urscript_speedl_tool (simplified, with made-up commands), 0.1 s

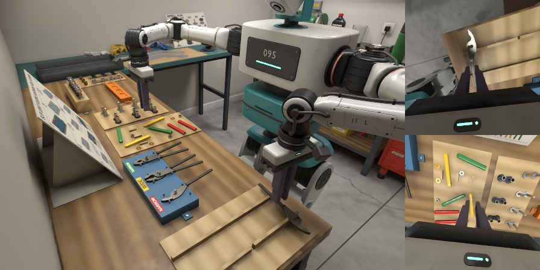R -228 428 907, 0 100 0, -58 0 82, 18. L 205 477 469, 1 100 0, -88 1 -48, 15. Base. Camera 521, 0 53 85, 100 -1 0

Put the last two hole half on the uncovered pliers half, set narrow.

right: speedl(in_tool([0.000, 0.000, 0.000, 0.00, 0.00, 0.00]), a=5)
right: rq_move(220)
left: speedl(in_tool([-0.006, -0.002, 0.050, 0.00, 0.00, 0.00]), a=5)
left: rq_move(225)
set_base([0.000, 0.000, 0.00])
